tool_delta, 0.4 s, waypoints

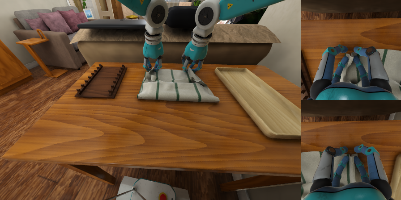R 180 228 441, 2 96 29, 66 21 -72, 23, tips 0 -19 123, 20 0 123, 0 17 121, -15 0 121. L 12 228 447, 1 97 25, 75 -18 64, 23, tips 0 19 123, 20 0 124, 0 -18 122, -16 0 122. Base. Head 10 45. Camera 982, 0 71 71, 100 0 0

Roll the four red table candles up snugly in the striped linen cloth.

R494501504500500500489t500509500i490500500m500497502r505500502 L495499504500500500488t500491500i490500500m500504502r506500502 B500500500
